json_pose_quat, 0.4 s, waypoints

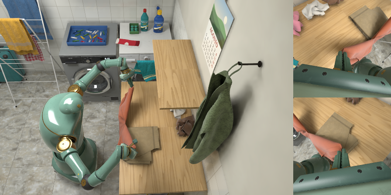R 584 -305 1077, 33 42 -84, 78 -62 0, 2. L 587 258 1078, 34 -41 -85, -77 -63 0, 3. Base. Camera 589 -909 2450, 6 60 -80, 100 -6 3
{"right": {"position": [0.584, -0.305, 1.077], "rotation": [0.122, -0.865, -0.418, -0.251], "gripper": 0.002}, "left": {"position": [0.587, 0.258, 1.078], "rotation": [0.117, 0.869, -0.411, 0.249], "gripper": 0.003}, "base": [0.000, 0.000, 0.000]}

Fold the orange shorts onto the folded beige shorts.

{"right": {"position": [0.584, -0.304, 1.078], "rotation": [0.122, -0.865, -0.417, -0.251], "gripper": 0.001}, "left": {"position": [0.587, 0.258, 1.079], "rotation": [0.117, 0.869, -0.411, 0.250], "gripper": 0.001}, "base": [0.035, -0.004, 0.001]}
